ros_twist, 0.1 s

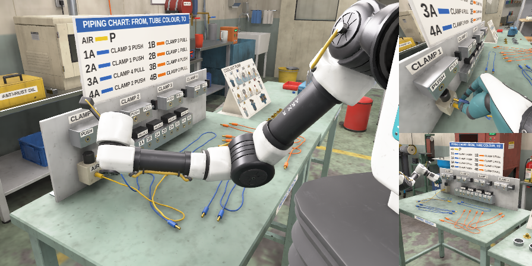R 480 -574 133, 53 -37 -76, -59 -81 -1, 1, tips 16 34 124, 16 55 126, 6 45 63, -10 43 56, -22 41 51. Base. Camera 374 247 528, -18 -91 -38, -98 20 1

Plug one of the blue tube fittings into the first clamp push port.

twist: {linear: {x: -0.074, y: -0.107, z: 0.094}, angular: {x: 0.01, y: 0.04, z: -0.18}}
gripper: {position: 0.000}
thumb: {thumb_x: 0.000, thumb_y: 0.000, thumb_z: 0.000}
index: {index_x: 0.000, index_y: 0.000, index_z: 0.000}
middle: {middle_x: 0.000, middle_y: 0.000, middle_z: 0.000}
ring: {ring_x: 0.000, ring_y: 0.000, ring_z: 0.000}
little: {little_x: 0.000, little_y: 0.000, little_z: 0.000}
cmd_vel: {linear: {x: 0.000, y: 0.000}, angular: {z: 0.00}}
